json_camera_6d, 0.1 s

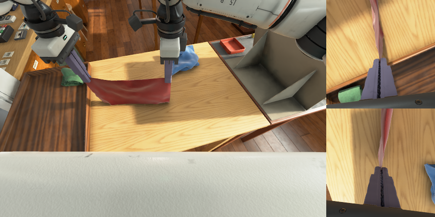R 18 -112 461, 0 50 86, 2 -86 50, 2. L -286 -114 463, 0 51 86, -2 86 -51, 2. Base. Head 0 60. Camera 509, 0 -50 -87
{"right": {"position": [0.018, -0.112, 0.461], "rotation": [-1.000, -0.019, 0.015, 0.024, -0.864, 0.503], "gripper": 0.002}, "left": {"position": [-0.286, -0.114, 0.463], "rotation": [1.000, 0.021, -0.013, -0.024, 0.862, -0.506], "gripper": 0.002}, "base": [0.000, 0.000, 0.000], "head": [0.001, 1.046]}

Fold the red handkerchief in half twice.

{"right": {"position": [0.017, -0.132, 0.464], "rotation": [-1.000, -0.012, 0.011, 0.016, -0.864, 0.503], "gripper": 0.001}, "left": {"position": [-0.288, -0.132, 0.467], "rotation": [1.000, 0.013, -0.008, -0.016, 0.867, -0.499], "gripper": 0.000}, "base": [0.000, 0.000, 0.000], "head": [0.001, 1.046]}
